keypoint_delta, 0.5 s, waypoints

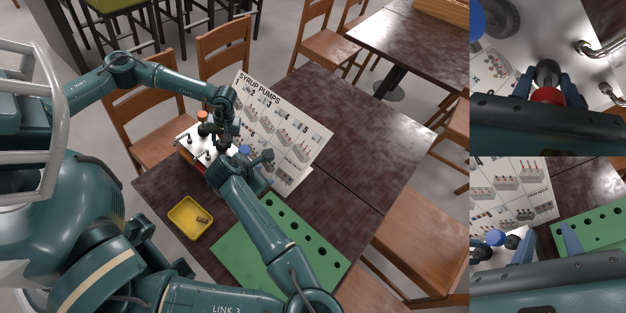R 128 606 359, 57 71 41, 58 0 -81, 44. L 8 708 545, 0 100 0, -100 0 10, 44. Base. Camera 850, 6 82 57, 100 -7 0

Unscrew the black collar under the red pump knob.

R499500501 L500499501527501454474501547 B500500500
